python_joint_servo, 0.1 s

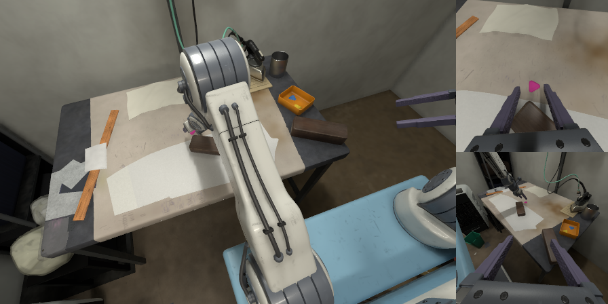R joints 69 5 140 50 77 38, 509 -275 292, 55 63 -55, 71 -70 -9, 80. L joints 3 51 103 -148 13 -20, 859 246 62, 59 15 -79, 28 -96 3, 50. Torso joints 720. Camera 302 260 697, 52 -15 -84, -33 -95 -3
right.servo_j([1.197, 0.090, 2.441, 0.866, 1.338, 0.656])
right.gripper.move(0.080)
left.servo_j([0.055, 0.884, 1.802, -2.574, 0.223, -0.353])
left.gripper.move(0.050)
torso.move(0.720)

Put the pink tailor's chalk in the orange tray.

left.servo_j([0.063, 0.918, 1.766, -2.719, 0.217, -0.292])
